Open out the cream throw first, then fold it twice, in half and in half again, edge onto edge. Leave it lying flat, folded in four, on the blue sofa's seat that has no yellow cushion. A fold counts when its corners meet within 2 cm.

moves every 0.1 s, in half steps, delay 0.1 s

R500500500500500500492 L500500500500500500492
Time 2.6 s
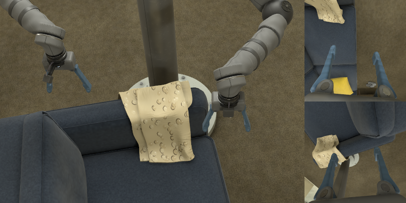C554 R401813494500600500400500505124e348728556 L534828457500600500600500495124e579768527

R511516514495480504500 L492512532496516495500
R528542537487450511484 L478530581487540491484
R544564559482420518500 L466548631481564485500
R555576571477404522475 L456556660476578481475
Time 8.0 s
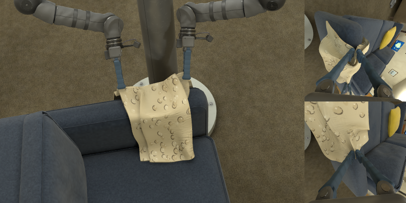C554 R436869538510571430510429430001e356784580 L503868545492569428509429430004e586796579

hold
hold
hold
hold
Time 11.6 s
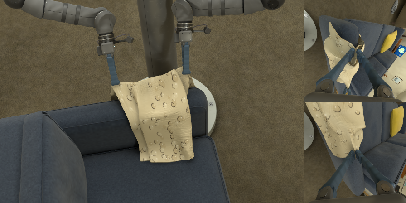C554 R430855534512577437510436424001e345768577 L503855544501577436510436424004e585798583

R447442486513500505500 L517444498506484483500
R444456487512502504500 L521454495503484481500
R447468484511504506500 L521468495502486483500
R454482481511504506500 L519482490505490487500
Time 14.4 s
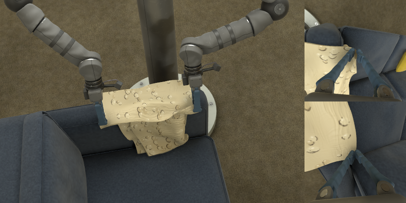C554 R420872497505593463513463408000e362756552 L512873509504593464513464408004e585792561

hold
hold
hold
hold
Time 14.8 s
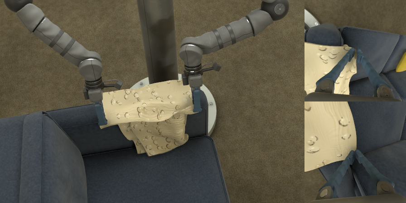C554 R420872497505593463513463408000e362756552 L512873509505593464513463408004e585792561

hold
hold
hold
hold
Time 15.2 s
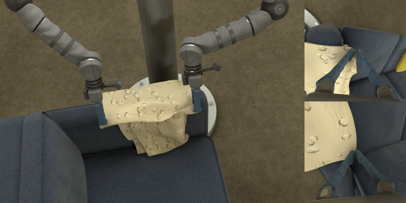C554 R420872497505593463513463408000e362756552 L512873509505593464513463408004e585792561

hold
hold
hold
hold
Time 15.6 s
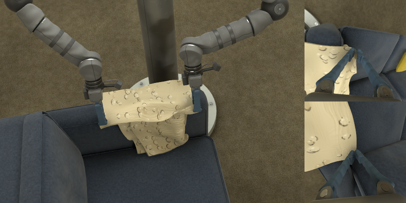C554 R420872497505593463513463408000e362756552 L512873509505593464513463408004e585792561

hold
hold
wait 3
R501498498500500500519 L501498498500500500514
R501496498500500500537 L501494498498500499533
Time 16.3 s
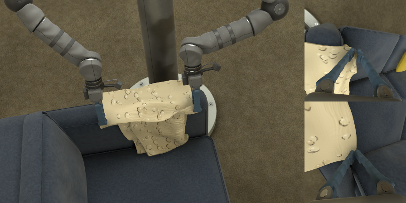C554 R420872497505593463513463408000e362756552 L512873509505593464513463408004e585792561

R500494496 L502490496
R500492496500500500540 L502490496498500499540
R500492496500500500540 L501490498498500499540
R501488498498500499539 L500486500498500499528
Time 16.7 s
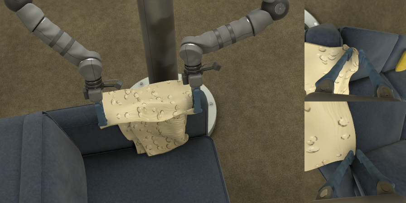C554 R420871496505593463513463408034e362755552 L512872509505593463513463408044e585791561

R499470506494500499500 L500468509494500499500
R499450520488500498506 L502448522488500498504
R495436536484500496500 L503434538483500498500
R494436551479500493500 L502434553479500498500
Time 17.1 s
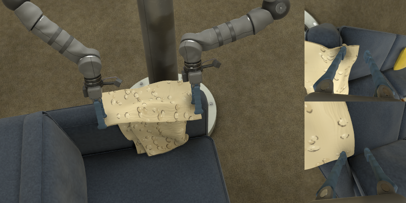C554 R420866498505591460513459410062e357754555 L512866510505591459512459410062e587791563

R490448571473498491500 L498446573473502500500
R490462594469496491500 L496462595466504500500
R488476615463494488500e419550631 L496478617462506500500e518506586
R485486629460494486500e425556650 L495488632458506503500e515508593
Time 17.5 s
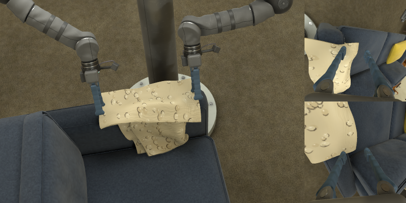C554 R418859507509586450512449415062e348755564 L512859520505586449511448415062e590791570

R484498636459492483500e434556662 L492498638456508502500
R485506634457492482500e448554662 L491506635455508504500
R485522625456492484500e468554648 L489522625453508503500
R487536617455492486500e487558629 L489534613454508501500
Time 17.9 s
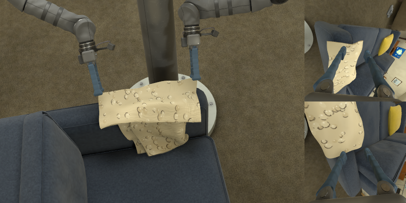C554 R416857527517572433510431428062e337764588 L512858540502572431509431428062e591792584

R488552606455492488500e507562607 L487548604453508500500
R489560600454490490500e522568588 L487556595454508498500
R492564595452490489500e537574571 L487562590454510498500
R494562589455490488500 L485562585456510498500
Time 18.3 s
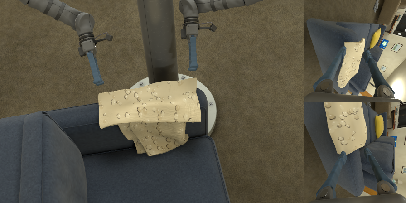C554 R413864543523553419507416447062e337773606 L510865557499552415507415448062e585797597

R499544567467492490500 L489546564469508500500
L492526537482504500500
R503508515
hold
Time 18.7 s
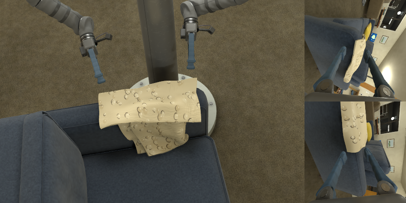C554 R412872555530534411505406465062e343783613 L508873568496534406505406466062e576802607

hold
hold
R504518484497500501506 L505508482498502499500
R509534466494500499512 L507516465496504500500
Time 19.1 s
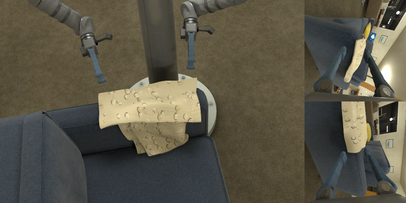C554 R413873555530534411504406466062e343784614 L508873569496533406505406466062e575803607

R514544451492500498500 L510522451493504501500
R515544445494500499500 L511524445493504501500
R514538442496500500500 L510522442493504501500
R512530438 L509518439
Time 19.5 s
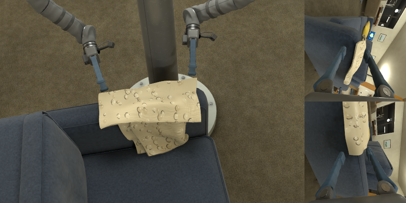C554 R415880547530529409504405470074e350790610 L510876560493529405504405470062e575804603

R511520436 L510516438
R509512439500500500481e519508463 L509512439500502500481e507500456
R504498466 L508506454
R499484502500500500460 L504498471500500500460
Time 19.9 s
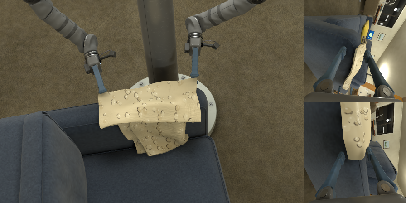C554 R416882539531529409504404471074e353792606 L511878552492528404504404472062e575804598

R496478529500500500460 L502494488
R494476537500500500460 L501492494500500500469
R494478533500500500460 L501490494
R497480528500500500490 L501486489
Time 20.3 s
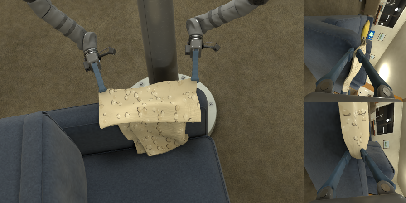C554 R416879542530529409504404471034e351791606 L511878550492529405504405471003e576804596

R497484519500500500490 L501486489
R499486511500500500490 L501486489
R501482503500500500491 L501480489
R499476497500500500491 L502472488
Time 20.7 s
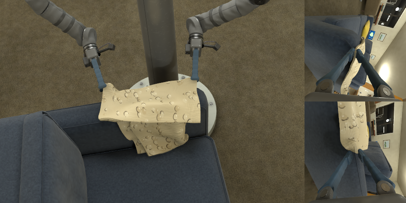C554 R415876545530529409504404471009e348788609 L511877550492530405504405470002e578803595

R502462492498500499495 L500458487
R502452488e476474494 L500454491
R501460489 L502462496
R501474494
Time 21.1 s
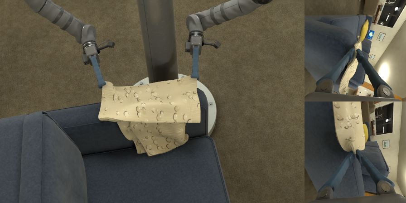C554 R415871544530529409504404471003e346786609 L511871548492529405504404471002e580801594

R501490498500500500500 L501490498
hold
hold
hold
hold
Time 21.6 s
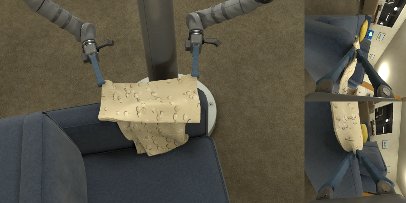C554 R416869543530529409504404471003e345784608 L512869548492528404504404471002e582800594

hold
R503482463516504504500 L507482477521494499500
R509462430531506509500 L514462455540490501500e554460452
R516442400545508512500e464432434 L518446435558488501500
R520436396550508512500e472426416 L519438429562488503500
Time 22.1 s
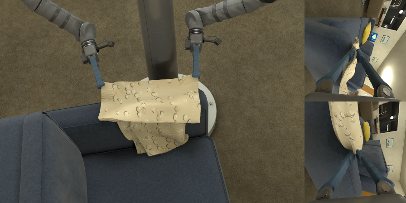C554 R416865535526541412506409460003e341779604 L513865542496544410505410456002e588796589

R523430395551506511500e482424400 L517432428563490504500
R522428397549506510500e493420388 L514428424563490504500
R523422395546504508500e502412379 L513420419561494504500
R520418396543502509500e511402375 L512416412558496505500
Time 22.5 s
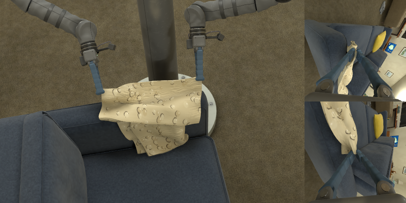C554 R419853518520563425509422437003e339767587 L516854530500571430510430429002e597786577

R518412395539502507500e520390375 L513410405557498507500
R517406394536500505500e526380380 L512406403557500507500
R517400398531500505500e530372389 L510398406553500507500
R516392405528500503500e534366405 L509390412546500508500
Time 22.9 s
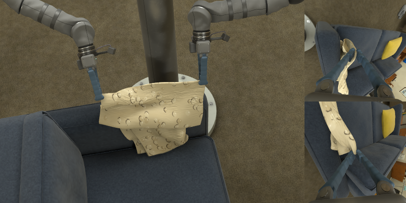C554 R422841503518575437511435425003e341755573 L518842516499587450512451414002e600777565

R512382421521500502500e531366423 L508380428537500506500
R509374435517502502500e526368446 L508372441530500507500
R505364451512502502500 L505364455525502504500
R505358460 L504358466521500504500
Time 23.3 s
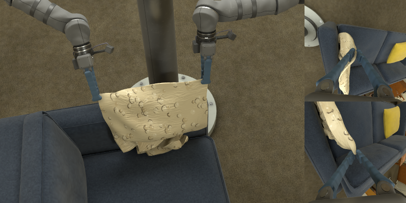C554 R423820489516583446511444418003e346729559 L520820504496595470513470405002e602762549

R505356469506500501500 L502356474517500502500
R504358475 L502358479512500502500
R502362483500500500500 L502364488
R503366490498500499500 L502368492
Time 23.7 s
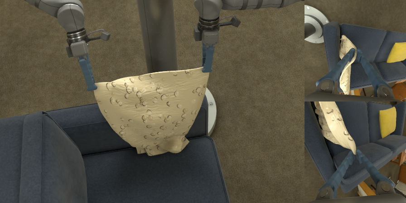C554 R424800485516584448511446417003e347716558 L520801500495597476514477404002e602754542

R502372496494500499500 L501374498498500499500
R502376501494500499500 L499378502496500500500
R500378504492500498500e493430535 L499380506494500499500
R499380502490500497500e494432537 L499382502490500497500
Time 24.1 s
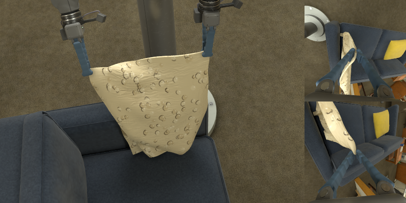C554 R424778484516582445511443419003e346701563 L520778499495597474514475404002e601741535

R502386483488500498500e499444529 L502386483482500495500
R506394454483500498500e508460511 L507394452471500492500
R513408401474500498500e524484481 L516406396447498484500
R521422351466500496500 L525420344426496478500
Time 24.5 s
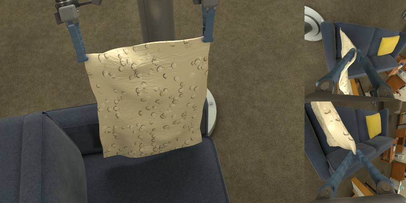C554 R425762481517578440510438423003e346694567 L521763496497594465513465407002e599734532

R526446320463500494500 L525442312420498481500e464578479
R528468307463500494500 L527462304425500488500
R528482307463500494500 L529478305433502495500
R527490309463500494500 L532486307436504498500
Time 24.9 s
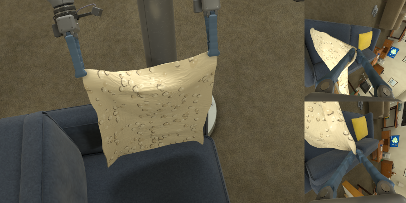C554 R428754454519565427509425435003e353697558 L524754468504574433509433427002e594741527

R526494311463500494500e582572421 L533492310440504498500
R525504317464500495500 L533500314446504495500
R525510321464500495500 L532506321454502494500
R525516326466500496500 L530512324459502492500
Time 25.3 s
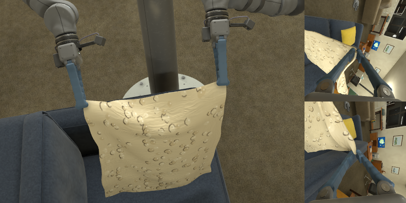C554 R433753425521551416507414450003e365707545 L528753439503552415508415448002e590758530

R523528334466500496500 L526526333463502494500
R521564355471500496500 L523562355469502495500
R515616388477502497500 L518612388475502496500
R505708455496502500500 L508706454495502497500
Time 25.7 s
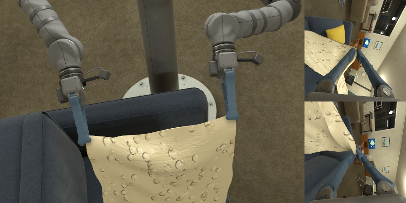C554 R436758399522536409505407464003e384720534 L532758413504536407506407464002e585764529

R495796522514502503500 L498794521513502500500
R486868592533500506500 L486868592532502503500e499598589
R479904640544500507500 L481904641545500505500e493602600
R477908679546500506500 L476910681546500506500e484604609
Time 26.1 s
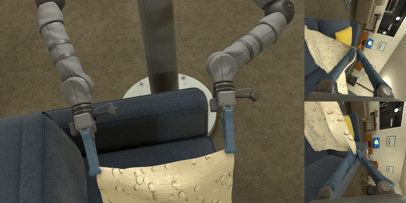C554 R435803402521543412506410457003e396744533 L532802415503542410506410458002e583776536

R472896706544500507500 L474896707546500506500e471604613
R470856719542500506500 L472856720542500506500e465594610
R471806721540500505500 L471804721540500505500
R471730721540500505500 L469728721540500505500
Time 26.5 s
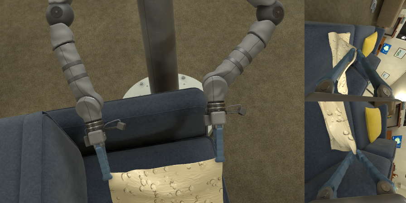C554 R430869437519565427509424435003e395778549 L527868450502564423509424436002e578795558

R473664722537500506500 L469662721540500505500
R472612706537500506500 L472614706538500504500
R477582662534500504500 L477586662534500504500
R484562609529500504500 L484566609529500504500
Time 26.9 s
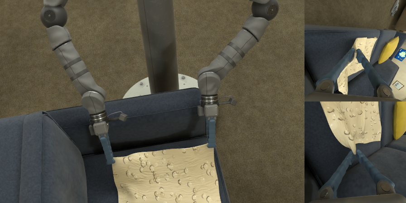C554 R427890466517577439510437423003e384787560 L523890480500577436510436423002e578800569

R492540559 L490542558
hold
hold
R500502504
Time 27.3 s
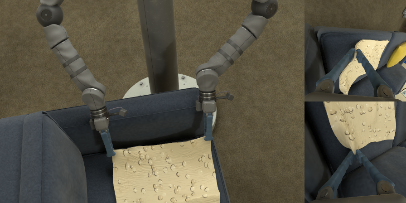C554 R425897476516583447511445417003e380787563 L522897490499583444511445417002e578800573

hold
hold
R499500502500500500500
hold
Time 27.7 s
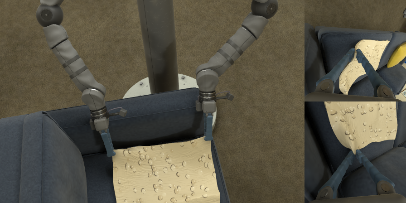C554 R425897477516584448511446417003e380786562 L522897490499583445511445417002e578800572

hold
R499490502e488494501 L499490502502500501500
R499442511497502501500e447478511 L499444511506500501500
R496384521495502502500e404458520 L498388521511500501500e557458494
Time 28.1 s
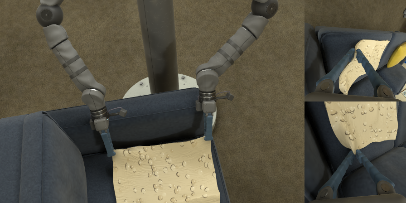C554 R425895477516584448512446417003e378785562 L522895490499584445511446417002e579800572

R493336526492504503500e382442527 L495344531515500501500e573442490
R493310526494504503500 L495316531517500502500e573436481
R499264506 L497272514519500503500e569424459
R501220480 L502226488521500502500e561412426
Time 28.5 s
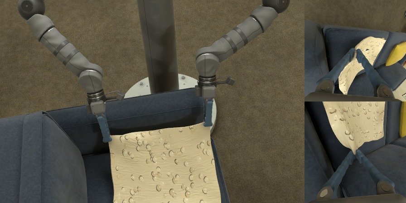C554 R425873481513582445511443418003e365779565 L521873494498587450512451414002e588793571

R510198429502500501500 L510200433518500500500
R519200372504498502500 L517200376513502500500
R523212352 L522212354
R522226379506498501500 L517226380506502501500
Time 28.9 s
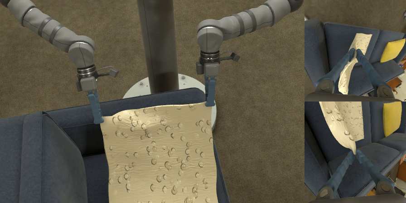C554 R425828469512582444510443418003e354757559 L523828483498591458513458410002e595780557

R516238425506498501500 L510236424506502501500e486390375
R509252466509500500500 L504250466506502501500e488378392
R501272516512500502500 L496272516508502502500e502362418
R494294564515500501500 L491294565511500501500e515346440
